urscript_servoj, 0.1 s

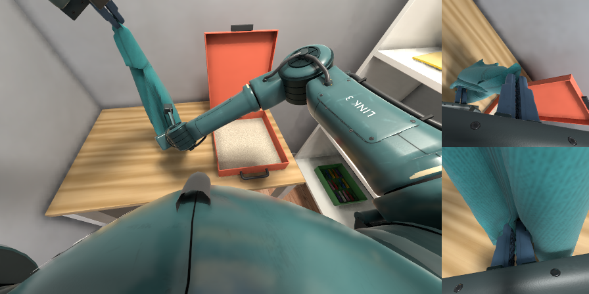R joints 92 -1 -119 92 -150 50 97, 504 140 106, 65 40 -64, 53 -85 0, 5. L joints 133 41 -102 107 85 -78 -72, 521 155 451, 70 0 -71, 47 -75 47, 3. Torso joints 412. Base. Camera 103 -10 532, 60 -8 -80, -13 -99 0
servoj([1.5970, -0.0146, -2.0782, 1.6087, -2.6140, 0.8742, 1.6927]) # right
rq_move(244) # right
servoj([2.3159, 0.7127, -1.7791, 1.8671, 1.4810, -1.3594, -1.2487]) # left
rq_move(247) # left
set_torso([0.412])
set_base([0.000, 0.000, 0.0000])

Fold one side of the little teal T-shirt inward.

servoj([1.5901, -0.0164, -2.0818, 1.6036, -2.6196, 0.8715, 1.6939]) # right
rq_move(255) # right
servoj([2.3143, 0.7140, -1.7814, 1.8738, 1.4767, -1.3560, -1.2435]) # left
rq_move(255) # left
set_torso([0.414])
set_base([0.000, 0.000, 0.0001])
